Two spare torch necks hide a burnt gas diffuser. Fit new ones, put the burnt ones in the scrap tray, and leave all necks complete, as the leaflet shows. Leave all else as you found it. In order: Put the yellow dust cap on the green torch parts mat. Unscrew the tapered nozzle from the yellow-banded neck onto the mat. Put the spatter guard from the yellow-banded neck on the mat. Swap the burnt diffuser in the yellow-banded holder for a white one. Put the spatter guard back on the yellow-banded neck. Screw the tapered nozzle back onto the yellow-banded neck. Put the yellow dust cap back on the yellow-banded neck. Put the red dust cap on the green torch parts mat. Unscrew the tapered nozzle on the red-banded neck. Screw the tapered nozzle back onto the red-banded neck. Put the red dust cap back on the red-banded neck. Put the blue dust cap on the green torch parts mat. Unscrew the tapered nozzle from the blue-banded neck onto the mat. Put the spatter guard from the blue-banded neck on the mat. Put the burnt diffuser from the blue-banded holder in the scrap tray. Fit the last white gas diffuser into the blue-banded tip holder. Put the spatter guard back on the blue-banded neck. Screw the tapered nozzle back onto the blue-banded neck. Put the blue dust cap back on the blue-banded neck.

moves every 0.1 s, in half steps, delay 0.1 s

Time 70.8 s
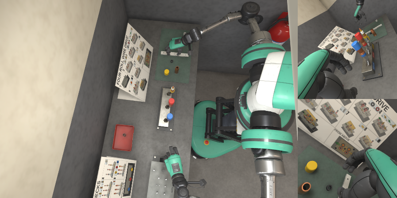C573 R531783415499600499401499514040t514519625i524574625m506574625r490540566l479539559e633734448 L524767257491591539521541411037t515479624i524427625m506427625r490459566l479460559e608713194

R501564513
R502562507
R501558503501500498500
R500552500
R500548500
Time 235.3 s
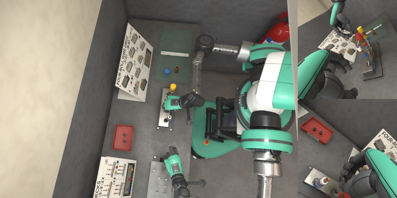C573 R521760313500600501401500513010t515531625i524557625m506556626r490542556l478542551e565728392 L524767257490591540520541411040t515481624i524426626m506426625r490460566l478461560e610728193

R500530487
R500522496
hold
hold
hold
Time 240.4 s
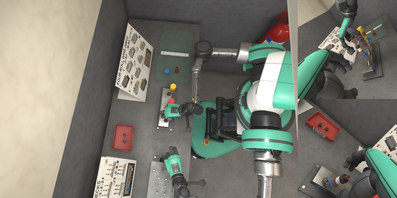C573 R521775309497600503401497513048t515515624i524578625m507579625r490540566l479539559e565734389 L524767257490591540520541411040t515481624i524426626m506426625r490460566l478461560e610728193

R501470498e497480497
R500456500
R502448505
R507448522
R509452544
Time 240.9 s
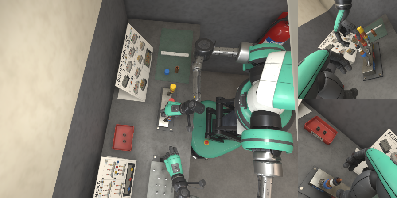C573 R522766310497600503401497513048t515515624i524578625m507579625r490540566l479539559e565730389 L524767257490591540520541411040t515481624i524426626m506426625r490460566l478461560e610728193

R511470568
R512488586
R514500593e534502586
R517502592
R517500590499502497500
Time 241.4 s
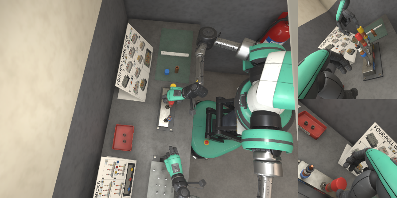C573 R525761330497600503401497513048t515515624i524578625m507579625r490540566l479539559e570729405 L524766257490591540520541411040t515481624i524426626m506426625r490460566l478461560e610728193

R516502587
R514502589
R514500589e560498572
R515500589
R515500589
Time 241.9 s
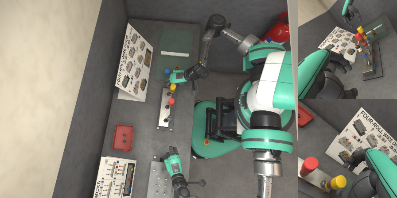C573 R529761353498600502401497514048t515515624i524578625m507579625r490540566l479539559e584730426 L524767257490591540520541411040t515481624i524426626m506426625r490460566l478461560e610728193

R516504587498500499500
R517510585
R517512585
R517512585501500498500
R518516584
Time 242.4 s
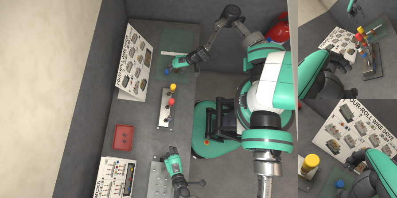C573 R534763379498600501401498514048t515515624i524578625m507579625r490540566l479539559e610730443 L524766257490591540520541411040t515481624i524426626m506426625r490460566l478461560e610728193

R519524580
R516540570498500499500
R511556556
R510570542
R510580531
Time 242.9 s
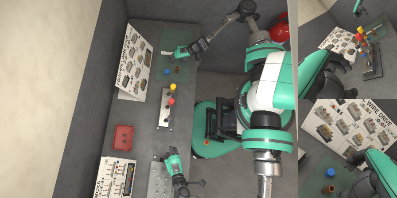C573 R537773394499600500401499514048t515515624i524578625m507579625r490540566l479539559e626729447 L524766257490591540520541411040t515481624i524426626m506426625r490460566l478461560e610728193

R507584520
R505586510
R500582504
R497576501
R497562501
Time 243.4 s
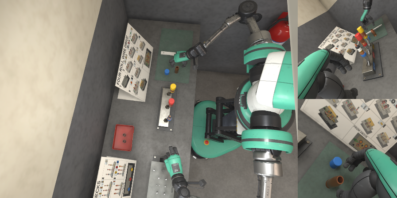C573 R538795398499600500401499514048t515515624i524578625m507579625r490540566l479539559e630731447 L524766257490591540520541411040t515481624i524426626m506426625r490460566l478461560e610728193

R501550503e490508498
R503536503
R502526501
R502514501
hold
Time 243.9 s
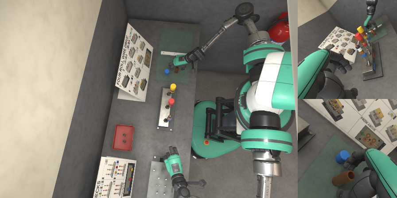C573 R538807399499600500401499514048t515515624i524578625m507579625r490540566l479539559e628734447 L524766257490591540520541411040t515481624i524426626m506426625r490460566l478461560e610729193

hold
hold
R498500499
R494502500
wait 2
R500500500
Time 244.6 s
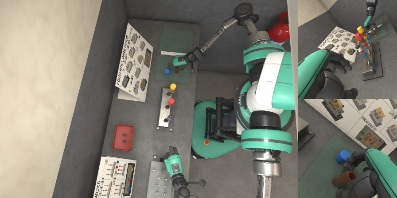C573 R538807399499600500401499514048t515515624i524578625m507579625r490540566l479539559e627735447 L524767257490591540520541411040t515481624i524426626m506426625r490460566l478461560e610729193

hold
Rt500503500i500497500m500497500
Rt500505500i500495500m500495500
hold
Rt500504500i500495500m500495500
Rt500504500i500495500m500495500
Rm500495500
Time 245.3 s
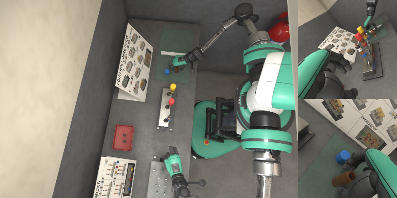C573 R538807399499600500401499514036t515521624i524571625m506572625r490540566l479539559e627735447 L524767257490591540520541411040t515481624i524426626m506426625r490460566l478461560e610729193

Rt500504500i500495500m500495500
Rt500504500i500496500m500495500
Rt500504500i500495500m500495500
Rt500504500i500495500m500495500
Rt500504500i500495500m500495500
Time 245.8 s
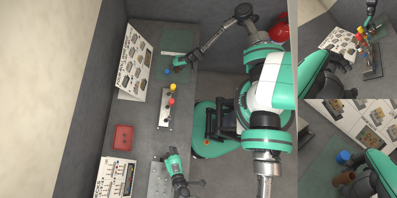C573 R538807399499600500401499514024t515525624i524565625m506565625r490540566l479539559e627735447 L524767257490591540520541411040t515481624i524426626m506426625r490460566l478461560e610729193

Rt500501500i500495500m499500500
Rt500505499i499498499m500498499
Rt501516496i498494498m500493497r500500498l500500499
Rt502521494i498492497m500490496r500500497l501500497
Rt502517495m500492497
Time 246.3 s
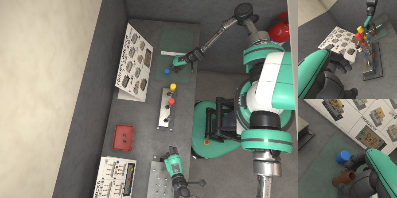C573 R538807399499600500401499514020t515528624i524562625m506563625r490540565l479539559e627735447 L524767257490591540520541411040t515481624i524426626m506426625r490460566l478461560e610729193

Rt502519494i499491497m499491496r500500497
R500498500t502518494r500500497l500500498
R500488500l500500498
R500474500i498490497r500500497l500501498
R498458499
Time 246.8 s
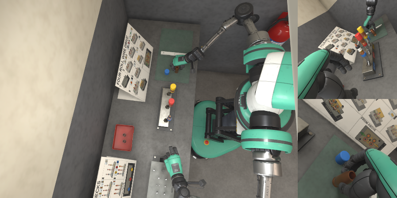C573 R538806399499600500401499514018t515529624i524562625m506563625r490540561l479539555e627735447 L524767257490591540520541411040t515481624i524426626m506426625r490460566l478461560e610729193

R498444499r500501497l500501498
R498432499t502520494i498489496m500490496l500501498
R498424499t502523492i498488495m500488495r500501498
R499414497t503526491i498486495m500487495r500501498l500501498
R501408498i498487495
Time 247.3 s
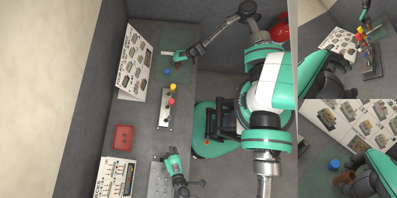C573 R537787398498600500401498514018t515529624i524561625m506562625r490541557l479541552e630730448 L524767257490591540520541411040t515481624i524426626m506426625r490460566l478461560e610729193

R499410491r500501499l500501499
R497412486r499502499
R493412480
R490414475e463486495
R488426459
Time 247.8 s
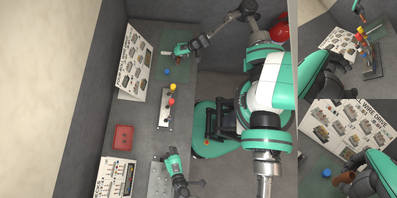C573 R536765395498600500401498514018t515529624i524561625m506562625r490543556l478542551e627728448 L524767257490591540520541411040t515481624i524426626m506426625r490460566l478461560e610729193

R486442441
R482464423
R477476412
R477482408e406498460
R478484411
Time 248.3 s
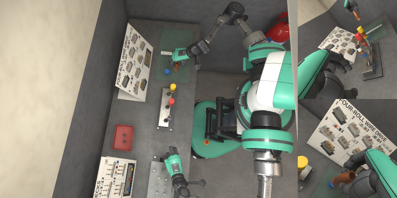C573 R532754377499600500401499514018t515529624i524561625m506562625r489543556l478542551e608727442 L524767257490591540520541411040t515481624i524426626m506426625r490460566l478461560e610728193

R482486412
R484490413
R486496411
R486498407e432490436
R487500405
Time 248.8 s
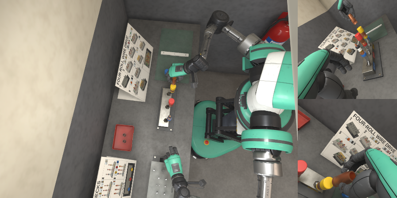C573 R527751351499600500401499514018t515529624i524561625m506562625r489543556l478542551e583725425 L524767257490591540520541411040t515481624i524426626m506426625r490460566l478461560e610729193

R487500405
R488498406
R488496408
R487496410e461486421
R487498410
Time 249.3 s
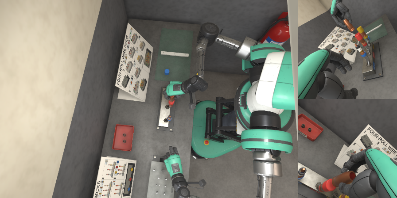C573 R523751329499600500401499514018t515529624i524561625m506562625r489543556l478542551e571724408 L524767257490591540520541411040t515481624i524426626m506426625r490460566l478461560e610729193

R489498415e475482424
R492506424e484472436
R494518448
R495532473
R497532490
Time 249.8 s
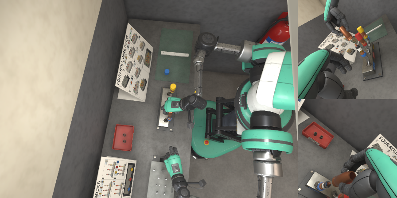C573 R521754310499600501401499514018t515529624i524561625m506562625r489543556l478542551e565719390 L524767257490591540520541411040t515481624i524426626m506426625r490460566l478461560e610728193

R498526499
R502516501
hold
hold
hold
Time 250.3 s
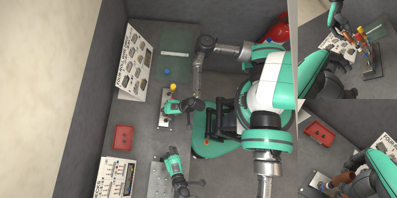C573 R521759309499600500401499514018t515529624i524561625m506562625r489543556l478542551e565722389 L524767257490591540520541411040t515481624i524426626m506426625r490460566l478461560e610728193

R502504501502500501500
R504508501
R504512500504500501500
R502512501e499496497
R502512501502500501500
R500510500
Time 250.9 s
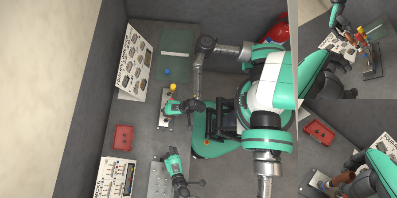C573 R521761309498600502401498514018t515529624i524561625m506562625r489543556l478542551e564722389 L524767257490591540520541411040t515481624i524426626m506426625r490460566l478461560e610729193

R500508500
R500508500
hold
R500502500
hold
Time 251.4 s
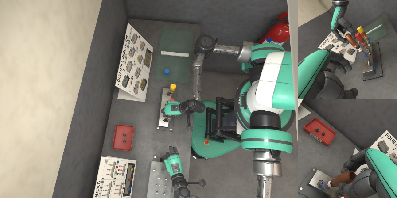C573 R521763309498600503401497514018t515529624i524561625m506562625r489543556l478542551e564723389 L524767257490591540520541411040t515481624i524426626m506426625r490460566l478461560e610729193

hold
R504498500
hold
R504502500
R503504499
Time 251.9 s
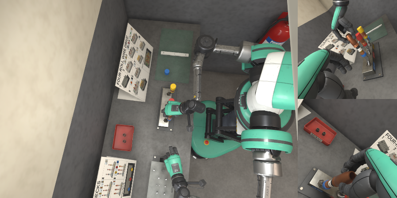C573 R521764309498600503401497514018t515529624i524561625m506562625r489543556l478542551e564723389 L524767257490591540520541411040t515481624i524426626m506426625r490460566l478461560e610729193

R500506500
R500506500
R500508500
R500508500
R499510502t504526490m499487494
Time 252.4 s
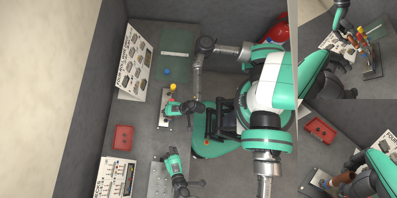C573 R522765309498600503401497514018t515529624i524561625m506562625r489543556l478542551e564724389 L524767257490591540520541411040t515481624i524426626m506426625r490460566l478461560e610729193

R499510502
R500510500
R502510501
R502512501
R502512501
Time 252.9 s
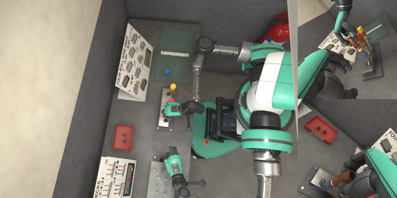C573 R521768309498600503401497514017t516529624i524562625m505562625r489543556l478542551e564725389 L524767257490591540520541411040t515481624i524426626m506426625r490460566l478461560e610729193

R502510501
R502510501
R500510500
R500510500
R500510500
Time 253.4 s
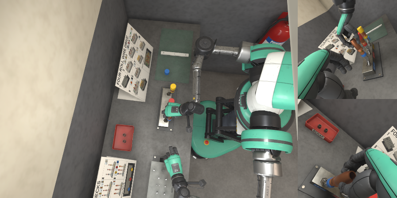C573 R522772309498600503401497514017t516529624i524562625m505562625r489543556l478542551e564727389 L524767257490591540520541411040t515481624i524426626m506426625r490460566l478461560e610729193

R500508500
hold
hold
hold
R499500502t503529488i497485494m500486492
Ri497484494m500485492
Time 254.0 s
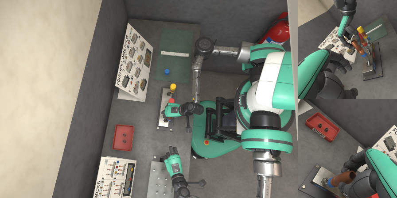C573 R522773309498600503401497514017t516529624i524562625m505562625r489543556l478542551e564728389 L524767257490591540520541411040t515481624i524426626m506426625r490460566l478461560e610729193

R499502502t503530488
R499504502
R499506502
R500508500
R500510500
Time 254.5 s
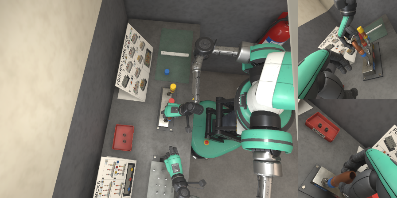C573 R521774309498600502401497514017t516529624i524561625m505562625r489543556l478542551e565728389 L524767257490591540520541411040t515481624i524426626m506426625r490460566l478461560e610729193

R500512500
R500510500
R500510500
R500510500
R500510500
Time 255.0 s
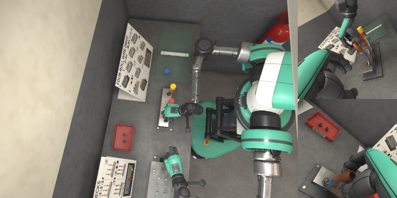C573 R521776309498600502401497514017t516529624i524561625m505561624r489543556l478542551e565729389 L524767257490591540520541411040t515481624i524426626m506426625r490460566l478461560e610729193

R501512498t502530487m501486493
R501514498
R500516500
R501516498
Re501498498
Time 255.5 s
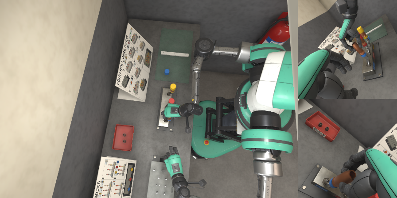C573 R521776309497600502401497514017t515530623i525561625m507562625r489543556l478542551e565729389 L524766257490591540520541411040t515481624i524426626m506426625r490460566l478461560e610729193

hold
hold
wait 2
R503508499
R504508500t505529488m498484493
hold
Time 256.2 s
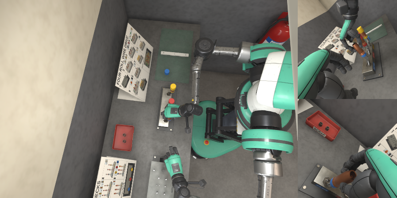C573 R521777309497600503401497514017t514530623i525561625m507563625r489543556l478542551e565729389 L524766257490591540520541411040t515481624i524426626m506426625r490460566l478461560e610728193

R504510501
hold
Rt506529489i496484494
hold
hold
R504506501
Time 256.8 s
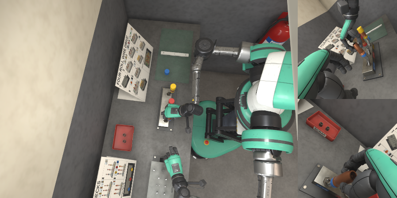C573 R521777309497600502401497514017t513530623i524561625m505563625r489543556l478542551e565729389 L524766257490591540520541411040t515481624i524426626m506426625r490460566l478461560e610728193

R504504501
R501502503
R501500503t507529488m500484493
R501498503
R502496501
R502494501
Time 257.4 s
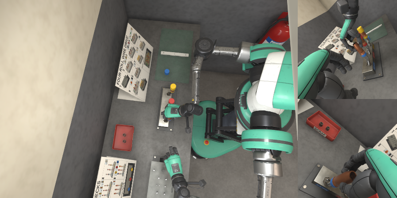C573 R521777309498600503401497514017t514530624i523562625m506563625r489543556l478542551e565729389 L524767257490591540520541411040t515481624i524426626m506426625r490460566l478461560e610728193

R500492500
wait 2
Rt505523492i498487496m500488495
Rt502508498i499496499m500496498
Rt500499500i500501500m500501500
Rt500499500i500501500
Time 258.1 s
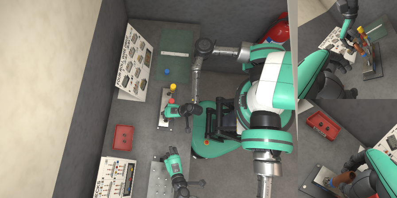C573 R521777309498600503401497514019t514529624i524562625m506563625r489543556l478542551e565729389 L524767257490591540520541411040t515481624i524426626m506426625r490460566l478461560e610728193

Rt500499500i500502500m500502500
Rt500499500i500502500
Rt500495500i500506500m500505500r500499501l500499501
Rt501490500i500511499m500512499r500499502
Rt501486500i500515500m500515500r500498506l501498505
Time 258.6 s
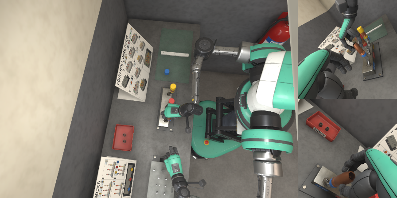C573 R521776309498600503401497514028t514525624i524568626m506568626r490543556l478542551e565728389 L524767257490591540520541411040t515481624i524426626m506426625r490460566l478461560e610728193

Rt501488500i500513500m500512500r500499504l501499503
Rt500493500r500498507l501499506
Rr500499505l500499504
Rl500499504
Rr500500502
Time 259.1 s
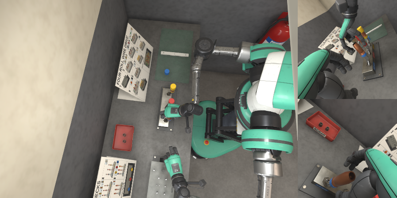C573 R521776309498600503401497514056t515511624i524582625m506582625r490540565l479539558e565728389 L524767257490591540520541411040t515481624i524426626m506426625r490460566l478461560e610728193

hold
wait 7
R500486500
R500468500
R503452499
R503444503
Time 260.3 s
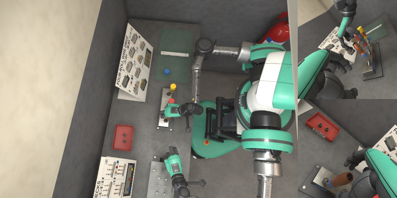C573 R521773309498600503401497514056t515511624i524582625m506582625r490540566l478539559e565727389 L524767257490591540520541411040t515481624i524426626m506426625r490460566l478461560e610728193

R504438519
R502442539e509470533
R502462567
R504486587
R505500594
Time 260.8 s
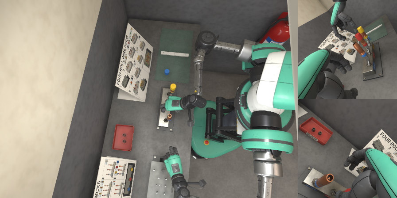C573 R522759317497600503401497514056t515511624i524582625m506582625r490540566l478539559e566721396 L524766257490591540520541411040t515481624i524426626m506426625r490460566l478461560e610728193

R506500592
R506500592e542502580
R504502591499500497500
R503502593
R503502593
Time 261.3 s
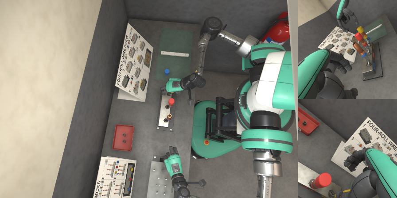C573 R523760341498600502401498514056t515511624i524582625m506582625r490540566l478539559e577723418 L524767257490591540520541411040t515481624i524426626m506426625r490460566l478461560e610729193

R503502593e563502565
R501500592
R499502594
R499504594
R497504593498500499500
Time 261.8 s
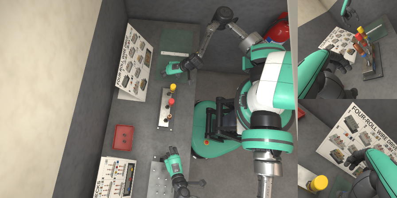C573 R524760366498600502401498514056t515511624i524582625m506582625r490540566l478539559e594725434 L524766257490591540520541411040t515481624i524426626m506426625r490460566l478461560e610728193

R495508592
R494528585
R493548574
R496570556e537510514
R496584539
